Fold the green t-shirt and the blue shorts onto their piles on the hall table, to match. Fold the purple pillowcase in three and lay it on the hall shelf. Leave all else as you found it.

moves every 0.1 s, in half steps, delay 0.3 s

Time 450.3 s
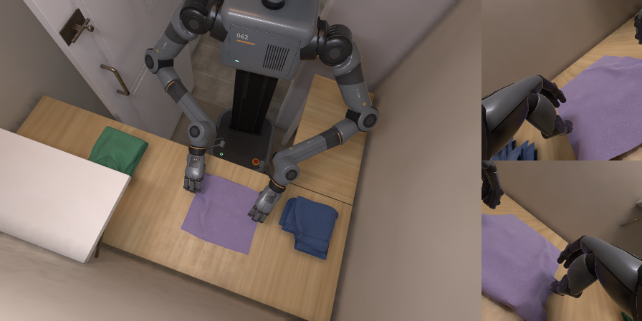C570 R477757314500596471477471407039t517519624i526574625m506574625r485574621e436718430 L535757289483597484545522587039t517481623i526426624m506426624r485426621e630707368

R489500447509506497500 L487500454504498496500
R490502452509504497500 L489502456504500496500
R489506453509504497500 L487506457504498496500
R489512453509504497500 L487512457504498496500
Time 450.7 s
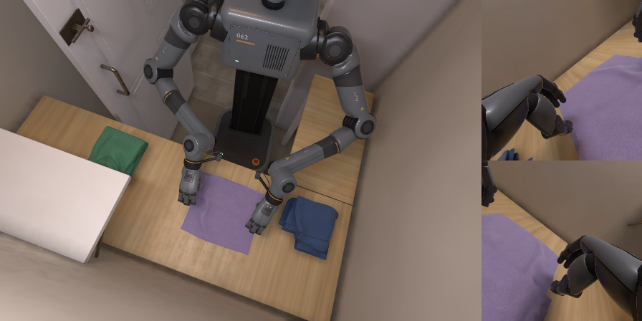C570 R474754302501598478474479406039t517519624i526574625m506574625r485574621e437718416 L532755278487598488543517589039t517481623i526426624m506426624r485426621e624703358

R489516453509504497500 L486518453506498497500
R487520452509506497500 L484520451507500496500
R486524450509506497500e514484448 L483520450507500496500
R486526450509504497500 L486520450504498496500
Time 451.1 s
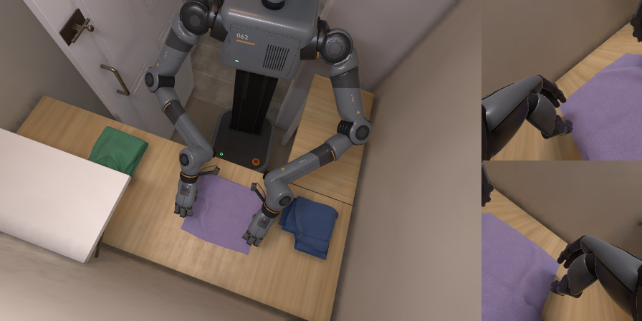C570 R472755291502599485470486405039t517519624i526574625m506574625r485574621e440716405 L529755269490599492543512590039t517481623i526426624m506426624r485426621e616701351

R487526452509504497500 L487522454504498496500
R489526456506504497500 L488522459504500496500
R490522460504504499500 L490520463504500496500
R491520467504504499500 L491518470503498497500
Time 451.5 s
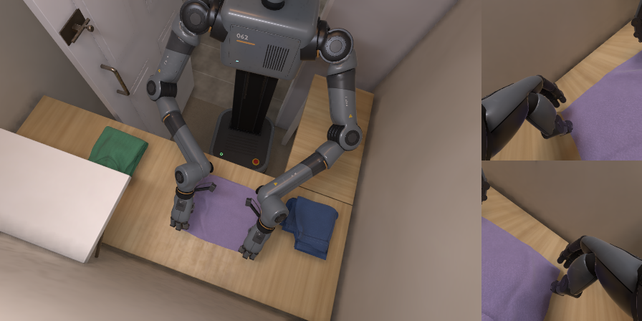C570 R469759280504600492467494406039t517519624i526574625m506574625r485574621e443713394 L526759258493600497543505590039t517481623i526426624m506426624r485426621e605698344

R495516477504502499500 L494516479501498499500
R496514487 L496514487501500499500
hold
L499508499
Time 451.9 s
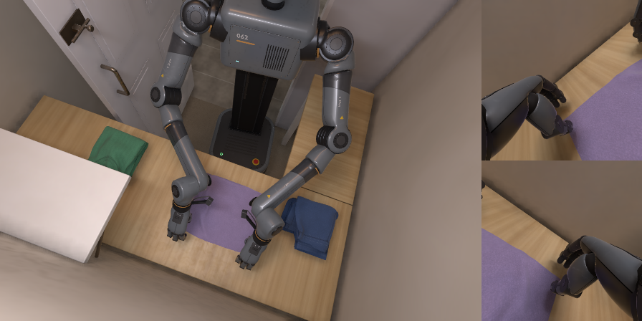C570 R467762272506600497464499407039t517519624i526574625m506574625r485574621e449710385 L524762250495600501542501591039t517481623i526426624m506426624r485426621e594695340

hold
L500506500
R499508499
R499510499 L501510501
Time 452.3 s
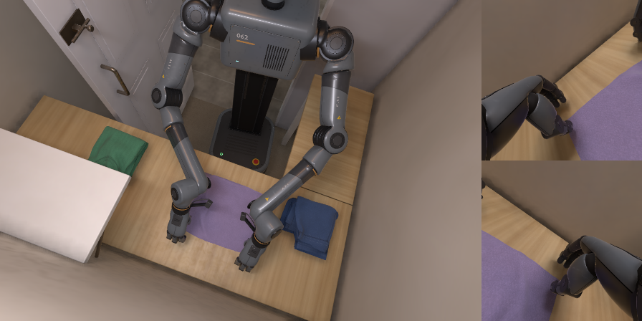C570 R466763271506600497464500407039t517519624i526574625m506574625r485574621e450709383 L523762249496600501542501591039t517481623i526426624m506426624r485426621e590695339

R499514499 L500514500
R499518499 L500520500
R497522497 L499524501499500501500
R497524497 L499526501
R497526497 L499528501499500501500
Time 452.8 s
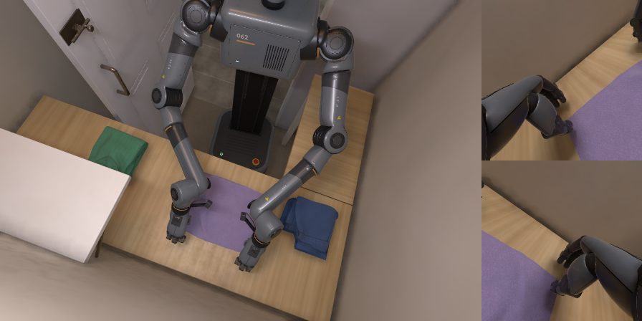C570 R466763271506600497464499407039t517519624i526574625m506574625r485574621e450709383 L524763249496600501542501591039t517481623i526426624m506426624r485426621e590695339

R497526497 L499528501
R496524498 L501524501
R496520498 L501518501497500500500
R497516500t500503500i500498500m500498500r500498500 L499516501t500498500i500502500m500502500r500502500
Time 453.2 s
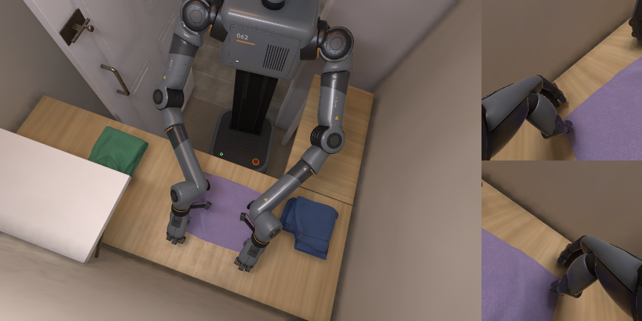C570 R465767270506600497464500407039t517519624i526574625m506574625r485574621e452709382 L523767249495600500542502591039t517481623i526426624m506426624r485426621e588697341

R501510501t500506499r500495500 L500512503t500497500i500501500m500501500r500505500
R503510503t500503500m500498500r500498500 L501512504t501491499i500504500m500502500
R501510504t500504499i500498500r500495500 L501512504t500497500m500503500r500502500
R501510504t501509498i500495499m500497499r500496500 L501512504t500497500i500501500m500502500r500503500
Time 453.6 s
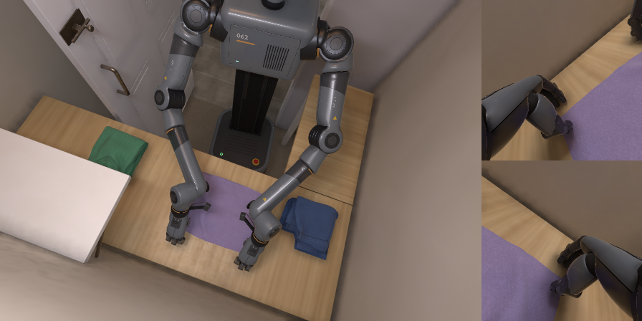C570 R465769270506600497464499407038t517519624i526573625m506574625r485574621e452709381 L523769249495600499542503591038t517481623i526426624m506426624r485426621e587698341

Rt500503500i500496500m500496500r500498500 L503512506t501491499i500505499m500504499r500503500
R501510504t500504500i500498500m500498500r500498500 Lt500499501i500503500m500504500r500503500
R501510504t501510498i500494499m500497499r500497500 L503512503t500499501i500503501m500504501
R501510504t501513497i499493498m500496499r500496500 L503512503t500499501i500502501m500504501r500503500
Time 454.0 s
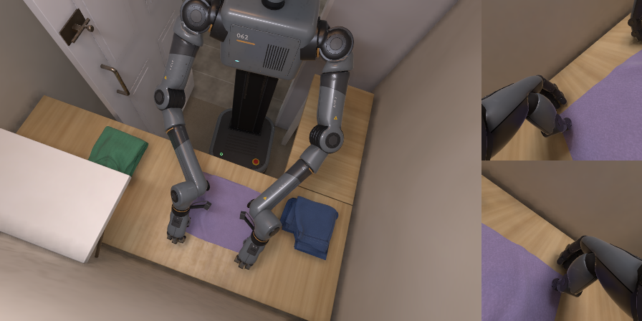C570 R465770271506600497464499407029t517526623i526570624m506571624r486568621e452710382 L523769250495600499542503591029t517475623i526430624m506429624r485431621e589698341

R501510504t501516495i499490497m500494498r500497500 L504512504i500504500m500504500
R501508504t501510497i499494499m500495499r500497500 L505512506t500496499m500502499r500505500
Rt501508497i500495499m500495499r500497500 L504512507t501488496i499508497m500505498r500505500
R501508504t500503499m500497500r500497500 L503510506t501487496i499508497r500504500
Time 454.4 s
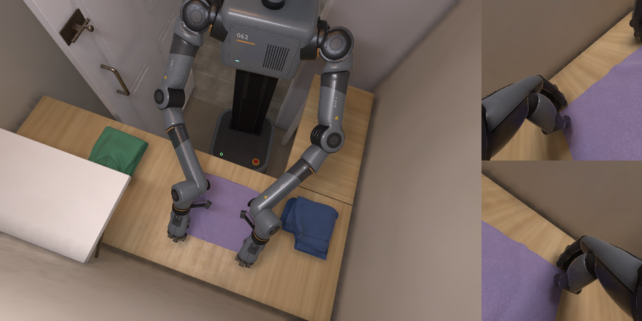C570 R466770271506600497464499407013t518536621i525563623m506567624r486565621e452710383 L524769251495600499542503590021t517471623i525433625m506434625r486434621e590698342

Rt498489505i500503502m500500502 L501510504t499502502i500502501m500504501e507496499
R501508504t499490505i500502502m500499502r500496500 L501508504t499506503r500503500
R503508506t499493504i500501502m500498502 L503508506t499505503i500499502m500503501r500502500
R503510506t500501501i500498501m500497501r500495500 L503510506t500499500i500501500m500501500r500504500
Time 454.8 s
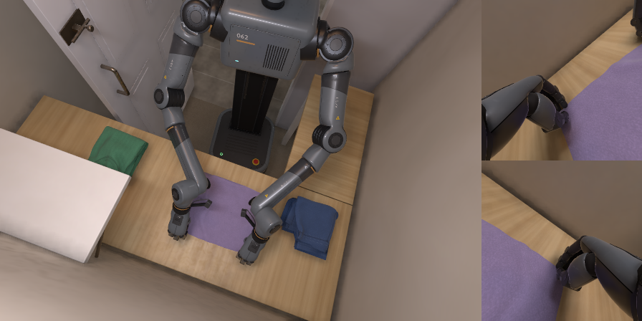C570 R466770272506600497464499407000t518546618i525558622m506561622r486561621e451711384 L524770252495600499542503591003t518460620i525442622m506439623r486440621e592699342

R501512504t500503500i500496500m500496500r500495500 L504512504t501489497i499507498m500504499r500504500
R501512504t500504500i500495500m500495500r500495500 L504510504t502481493i499512496m500506498r500504500
Ri500495500m500496500r500495500 Lt502481492i499511495m500506497
Rt500503500i500495500m500496500r500495500 L500510500i499510496m500505498r500502500
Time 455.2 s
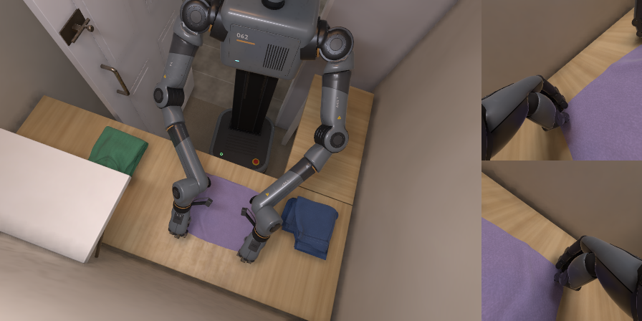C570 R466770273505600497464499407004t517538623i525559625m506558624r487556621e451711385 L525769253495600499542503591005t517463623i525441625m506442624r487444621e594699342

Rt500504500i499494500m500496500r500495500
Rt500504500i499494499m500496500
Rt500505500i500494499m500496500
Rt501506498m500499499 Lm500506498
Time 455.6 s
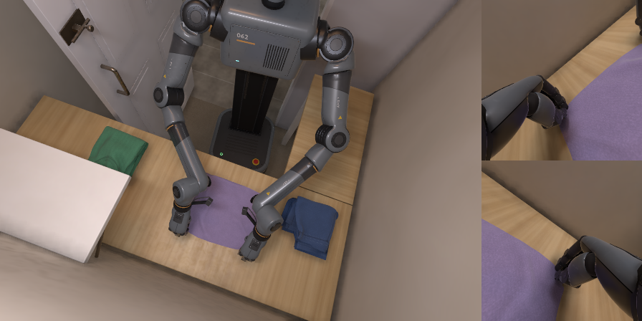C570 R466770274506600497464499407000t517540624i524553625m506553624r487550621e451712385 L525769254495600499542503591000t517453619i524447622m506444624r487447621e594699342

Rt502516494i499489496m500496498 Lr500501500
Rt503525490i499485494m500493497 Li499509496
Rt504526489i499484493m500493497 Lt503489495
Rt504525489
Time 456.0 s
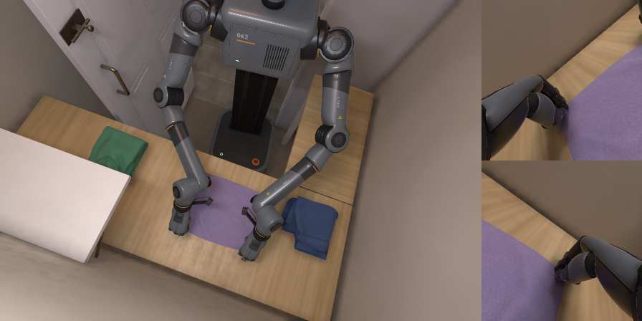C570 R467769274506600497464499407000t516541625i524551625m506550625r487547621e451711385 L525769254495600499542503591000t517453619i524446623m506444624r487448621e594699342

hold
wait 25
R500508500 L500506500
R501504501 L501502501
R501496501497502500500 L501494501499500501500
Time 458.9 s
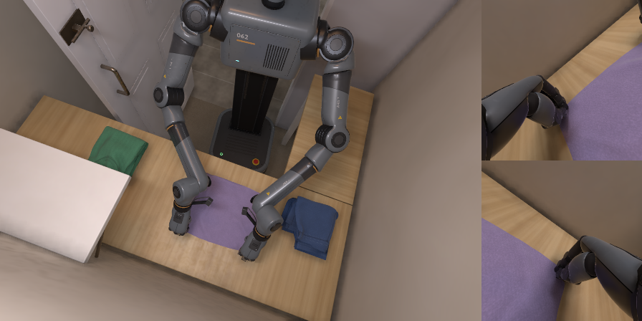C570 R466770274506600497464499407000t516544624i524551625m506549624r487547621e451712385 L525769254495600499542503591000t517453619i524446623m506444624r487448621e594699342

R501490501 L500488503497500503500
R501488504497500500500 L500486503496500501500
R503488506497498503500 L500488503
R501494504 L501492501499500501500
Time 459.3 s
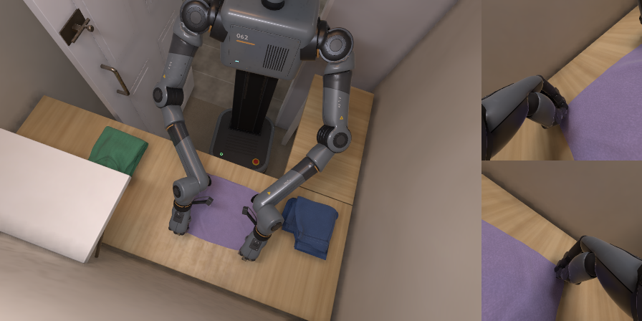C570 R467768274505600496463498407000t516544624i524551625m506549624r487547621e450712386 L525767254494600498542504591000t517453619i524446623m506445624r487448621e596699343

R501500501499500501500 L500498503
Rt501499500i500500499m500502500r500504500
R500506500
Ri500500499
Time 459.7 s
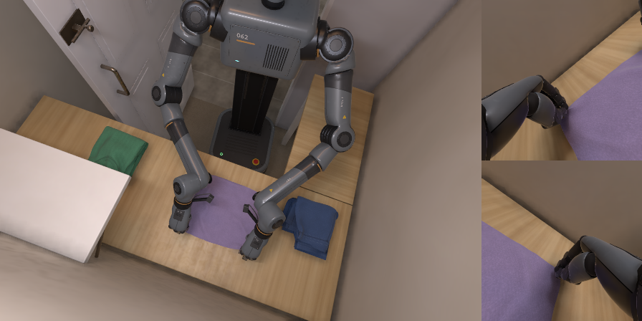C570 R467764275504600495464496407000t516544624i524551625m506549624r487547621e449712387 L525763255494600496542506590000t517453619i524446623m506444624r487448621e599698343

Rt502511496i499492497m500497499
Rt502517493i499489496m500496498
Rm500496498
Rt502514494i499491496
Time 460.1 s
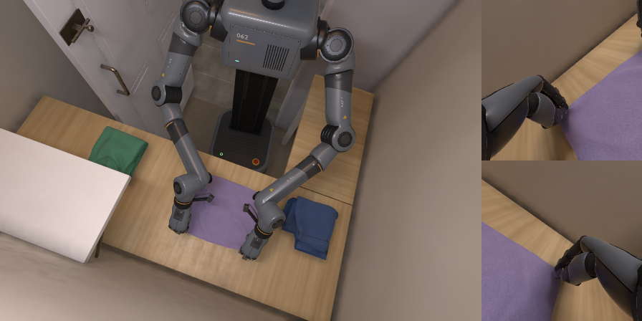C570 R467764275504600494464496407000t516543623i524552625m506550624r487551621e449712388 L525763255493600496542506590000t517453619i524446623m506444624r487448621e599699343

R503508500i499490496
Rt503515494i499489496
Rt503518493i499488495m500495498
Rt503516494i499489496m500496498
Rt502513495i499491496m500497498
Rt502509497i499493497m500498499
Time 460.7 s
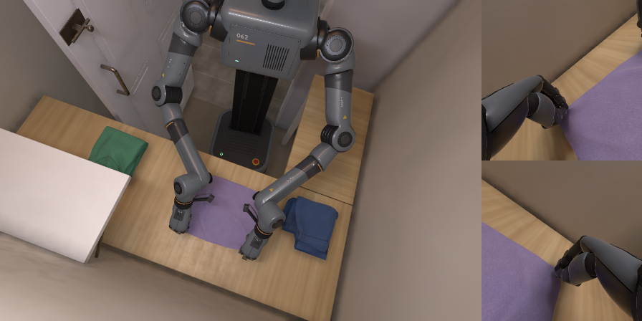C570 R467764275504600494464496407000t516544623i524552625m506550624r487551621e449712387 L525763255493600496542506590000t517453619i524446623m506444624r487448621e599699343

Rt502510496m500497499
Rt502512495i499491496
hold
Rt502514495i499490496m500496498
Rt503516494i499489496
Rt503515494
Rt502510496i499492497m500497498
Rt502508497i499493497m500498499
Rt502510497i499492497m500497499
Rt502513495i499491496m500496498
Rt502511496i499492497m500497498
Rt502508497i499493498m500498499
Rt502511496i499492497m500497499
Rt502510497
Rt502508497i499493497m500498499
Rt502507498i500494498
Rt501506498
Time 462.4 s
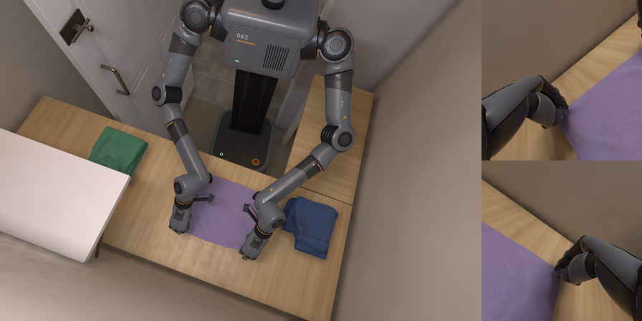C570 R467764275504600494464496407000t516544623i524552625m506551625r487551621e449712387 L525763255493600496542506590000t517453619i524446623m506444624r487448621e599699343

Rt501508497
Rt501507498
hold
Rt502507498
Rt501505498i500495498m500499499
Rt501504498i500496498
Rt501506498i500495498m500498499
Rt502514494i499490496m500496498
Rt503518493i499488496m500495498
Rt503516494i499489496
Rt503513495i499490496m500496498
Rt502508497i499493497m500498499
Rt502508497
Rt502509497m500497499
Rt502511496i499491497
Ri499492497m500497498
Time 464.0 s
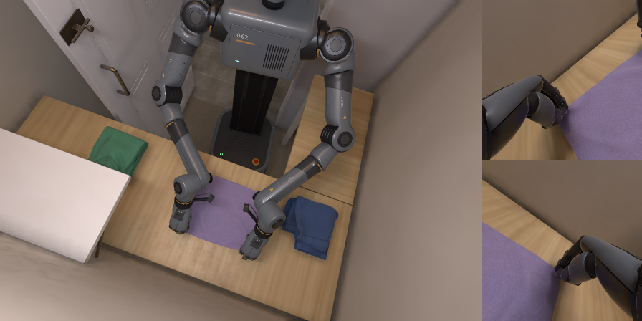C570 R467764275504600494464496407000t516544623i524552625m506551625r487551621e449712387 L525763255493600496542506590000t517453619i524446623m506444624r487448621e599699343

Rt502509497i499493497
Rt502508497m500498499
Rt502511496i499492497m500497499
Rt502513495i499490496m500496498
Ri499491496m500496498
Rt502511496i499492497m500497498
Rt503512495i499491496m500496498
Rt503513495
Rt503514494i499490496
Rt503516494i499488496m500495498
hold
Rt502512495i499490496m500496498
Rt502505498i500495498m500498499
hold
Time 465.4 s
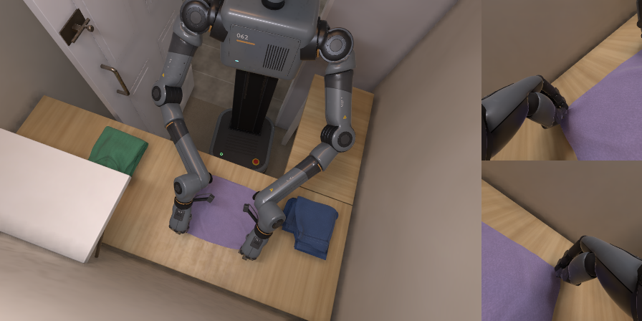C570 R467764275504600494464496407000t516545623i524552625m506551625r487551621e449712387 L525763255493600496542506590000t517453619i524446623m506444624r487448621e599699343

Rt502511496i499492497m500497498
Rt502513495i499491496m500496498
Rt502513495i499490496
Rt503513495
Rt503514495
hold
Rt502512495i499491496
Rt502509497i499492497m500497499
hold
Rt502511496i499491497m500496498
Rt502508497i499493497m500497498
Rt502507498i499494498m500498499
Rt502508497i499493497
Rt502510496m500497498
Rt502508497i499493497m500497498
Rt502511496i499491497m500496498
Rt503515494i499489496m500495498
Rt502514495i499490496m500496498
Rt502511496i499492496m500497498
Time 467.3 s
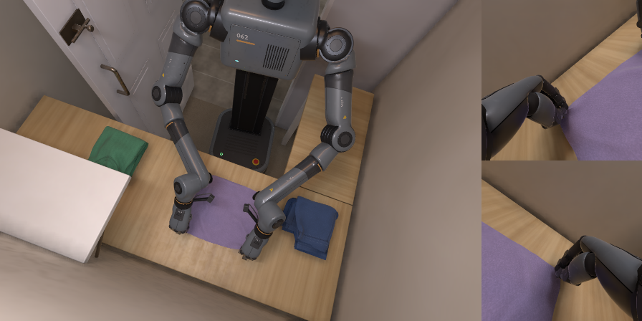C570 R467764275504600494464496407000t516544623i524553625m506551624r487551621e449712387 L525763255493600496542506590000t517453619i524446623m506444624r487448621e599699343

Rt502509497i499492497
Rt502511496
Rt503513495i499490496m500496498
Rt502511496i499491497
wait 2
Rt502509497i499492497m500497499
Rt502508497i499493497
Rt502508497
Rt502508497
Rt502510496i499492497
Rt502511496
Rt502512496i499491497m500496498
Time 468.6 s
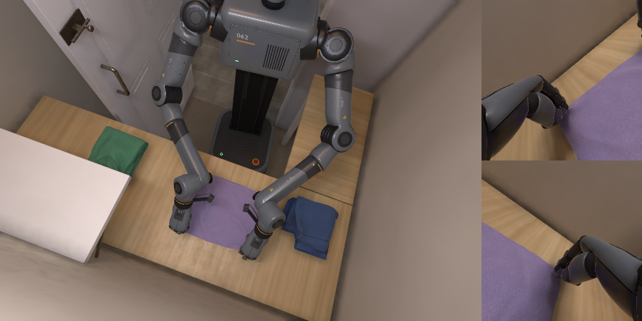C570 R467764275504600494464496407000t516544623i524553625m506551625r487551621e449712387 L525763255493600496542506590000t517453619i524446623m506444624r487448621e599699343

Ri499491496
Rt502509497i499492497m500497499
Rt502506498i500494498m500498499
hold
Rt502505498
hold
Rt502507497
Rt502510496i499492496m500497498
Rt502513495i499491496m500496498
Rt503516494i499489496m500495498
Rt503519492i499487495m500494497
Rt503514495i499489496m500495498
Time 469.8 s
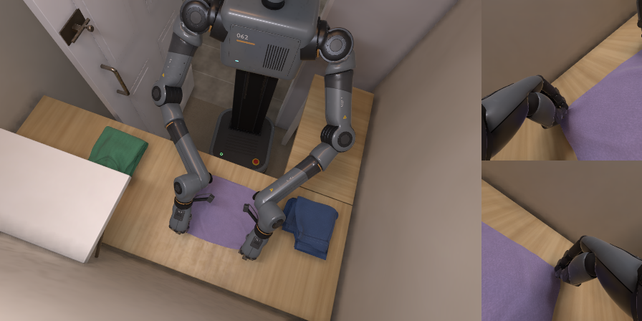C570 R467764275504600494464496407000t516544623i524552625m506551624r487551621e449712387 L525763255493600496542506590000t517453619i524446623m506444624r487448621e599699343

Rt502509497i499492497m500497499
Rt502508497i499493497m500497498
Rt502506498i500494498m500498499
Rt502507498
Rt502510497i499492497m500497499
Rt502507497i499493497
Rt501504499i500495498m500498499
Rt502505498
Rt502509497i499493497m500497498
Rt502508497
Rt502510496i499492497
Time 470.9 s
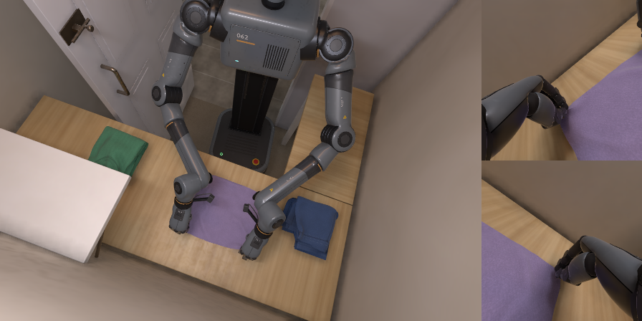C570 R467764275504600494464496407000t516544623i524553625m506551625r487551621e449712387 L525763255493600496542506590000t517453619i524446623m506444624r487448621e599699343

Rt502512495i499491496m500496498
Rt503514495i499490496
Rt503515494i499489495m500495497
hold
Rt502510496i499492497m500498498r500502500 Lt502494498i499507498m500504498r500498500
R500506503501500499500t502501499i500497499m500500499e493496498 L500508503t501505502i500499500m500499499r499494500
R501508504503500500500t501489501i501506500m500508500r499508500 L501510507501498499500t500516504i501492501m500492500r499492499
R501508504503498500500t501494501i500501500m500503501r500502500 L501510507502498496500t500513504i500495501m500496500r499494500
R503510506503498500500t500491501i501506500m500507501r499506500 L501510507t500514503i501492501m500492501r499491500
R501510507503498500500t500496500i500503500m500502500r500502500 L500510508501498499500t500505501i500497500m500498500r500496500
R500510506503498500500t500492500i501508500m500507500r499508500 L501512507t500508500i501493500m500493500r499492500
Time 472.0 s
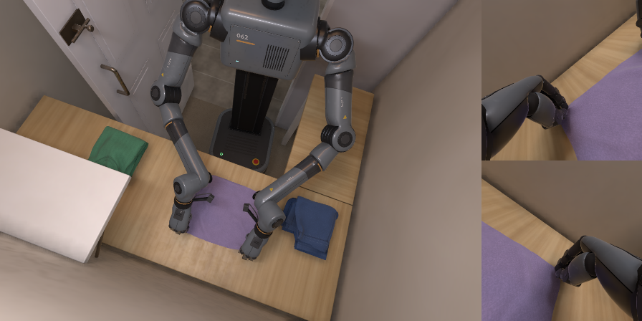C570 R467764275504600495464497407000t516543623i524554625m506553624r487554621e448712387 L525764255494600497542505591000t517458621i524443624m506442624r487443621e599699343

R500510503503500500500t500488500i501511500m500511500r499509500 L498512504501500499500t500509500i501491500m500491500r499491500
R500514500t500487500i501513500m500513500r499509500 L500516503
R500518500r499509500 L500518500
R501520501 L500520500
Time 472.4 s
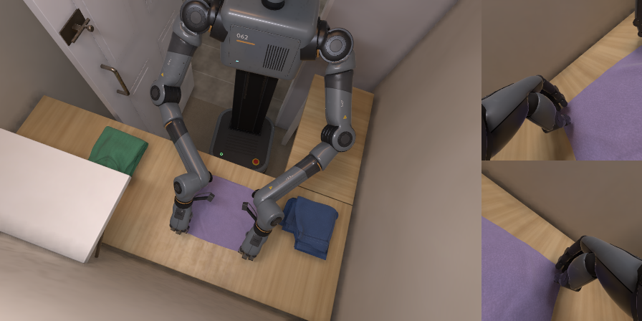C570 R468765277504600497465499406010t517534623i525560625m506560625r486560621e448712388 L526764257496600498541504591019t517471624i525436625m506435624r486436621e600699344

R501522501i500501500 L500520500r500499500
R501522501 L500522500
R500522500 L500522500
R500520500 L500518500
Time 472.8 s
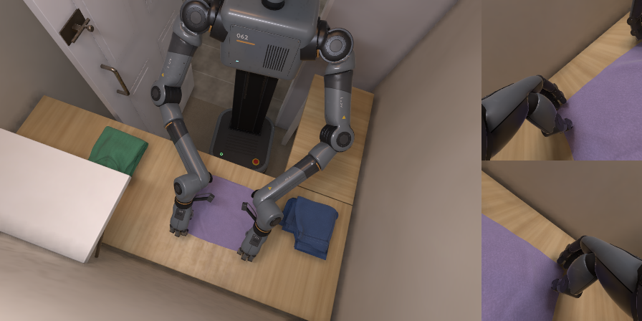C570 R468767277504600498465500406034t517522623i526572625m506572625r485572621e448712387 L526766257496600498541503591034t517478624i526428625m506427625r485428621e599700344

R500516500 L501516499
hold
R500512500
hold
